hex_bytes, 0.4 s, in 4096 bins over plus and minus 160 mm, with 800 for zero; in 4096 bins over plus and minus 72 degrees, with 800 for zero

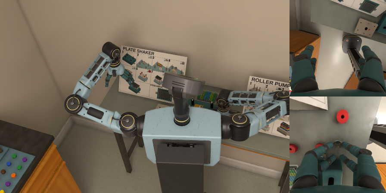R 237 1606 1172, 0 100 0, -36 0 -93, 18, tips 19 -17 131, 19 17 131, -19 12 130, -19 -12 130. L -293 1293 1254, 0 100 0, 99 0 -12, 112, tips 19 66 131, 19 -66 131, -19 -66 131, -19 66 131. Base. Camera 1638, -9 75 66, 99 12 0

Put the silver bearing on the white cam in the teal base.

8057FB7BB800800800F96800800800800800800800800800800800800800800800800800800000800800800800800800800800800800800800800800800
